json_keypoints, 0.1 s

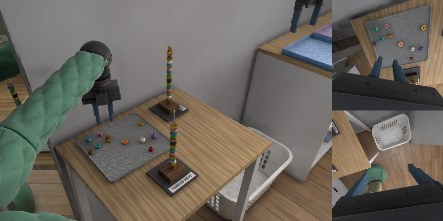R 594 -441 362, 0 0 -100, 0 -100 0, 110. L 784 255 156, -1 0 -100, -38 -92 0, 29. Base. Camera 106 528 712, 64 -49 -60, -60 -80 1
{"right": {"points": [594.5, -441.0, 482.2, 594.4, -375.7, 362.3, 594.3, -505.7, 362.0]}, "left": {"points": [784.9, 254.4, 275.6, 774.5, 231.8, 155.6, 793.4, 277.3, 155.6]}, "base": [0.0, 0.0, 0.000]}

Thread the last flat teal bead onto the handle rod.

{"right": {"points": [594.8, -440.8, 482.9, 594.7, -375.5, 363.1, 594.5, -505.5, 362.7]}, "left": {"points": [808.4, 266.7, 237.3, 798.1, 243.9, 117.3, 818.2, 288.9, 117.2]}}
